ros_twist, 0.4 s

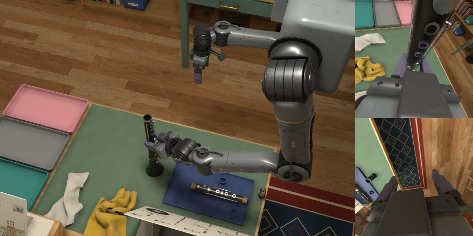R 385 -219 210, 0 0 -100, 0 -100 0, 94. L 462 174 228, 77 -34 -54, -40 -92 0, 37. Base. Camera 53 967 1592, 21 -55 -81, -95 -31 -4

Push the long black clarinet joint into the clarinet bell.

right_twist: {linear: {x: 0.000, y: 0.000, z: 0.000}, angular: {x: 0.00, y: 0.00, z: 0.00}}
right_gripper: {position: 0.094}
left_twist: {linear: {x: 0.002, y: -0.001, z: -0.015}, angular: {x: 0.00, y: 0.00, z: 0.00}}
left_gripper: {position: 0.000}
cmd_vel: {linear: {x: 0.000, y: 0.000}, angular: {z: 0.000}}
